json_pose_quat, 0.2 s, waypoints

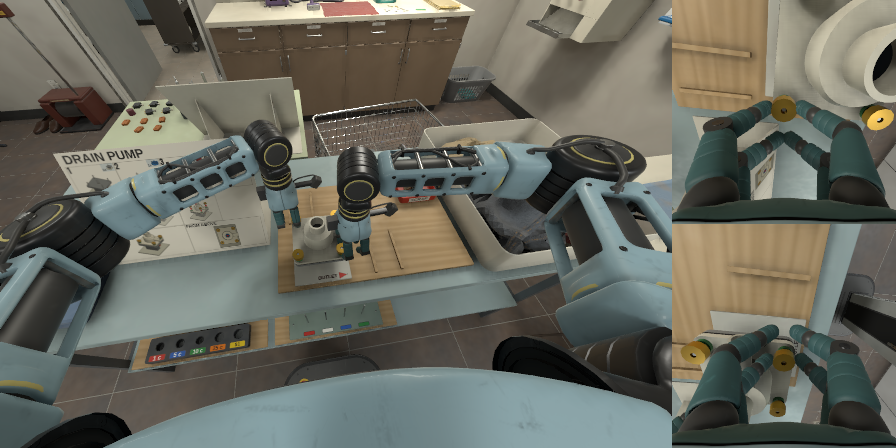R 384 -86 119, 0 0 -100, -99 -11 0, 10, tips 19 -13 131, 19 14 131, -19 20 132, -19 -20 132. L 485 55 119, 0 0 -100, -99 -10 0, 21, tips 19 18 131, 19 -19 131, -19 -6 127, -19 7 127. Base. Head -9 54. Camera 126 -12 583, 57 -9 -82, -15 -99 0
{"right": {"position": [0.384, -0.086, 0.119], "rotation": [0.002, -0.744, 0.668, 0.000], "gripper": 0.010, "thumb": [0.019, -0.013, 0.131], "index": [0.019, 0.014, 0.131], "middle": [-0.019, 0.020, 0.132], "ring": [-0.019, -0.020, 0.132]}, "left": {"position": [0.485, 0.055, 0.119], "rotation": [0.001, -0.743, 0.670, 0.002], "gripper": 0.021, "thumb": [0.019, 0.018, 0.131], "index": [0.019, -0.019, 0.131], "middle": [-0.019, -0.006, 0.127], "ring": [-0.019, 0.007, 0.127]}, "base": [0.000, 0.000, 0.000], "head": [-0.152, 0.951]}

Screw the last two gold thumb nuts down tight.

{"right": {"position": [0.376, -0.084, 0.119], "rotation": [0.001, -0.585, 0.811, 0.000], "gripper": 0.000, "thumb": [0.019, 0.002, 0.123], "index": [0.019, -0.007, 0.120], "middle": [-0.019, -0.007, 0.120], "ring": [-0.019, 0.008, 0.119]}, "left": {"position": [0.493, 0.055, 0.119], "rotation": [-0.003, -0.584, 0.812, 0.000], "gripper": 0.004, "thumb": [0.019, -0.007, 0.118], "index": [0.019, 0.016, 0.110], "middle": [-0.019, 0.016, 0.112], "ring": [-0.019, -0.016, 0.111]}}
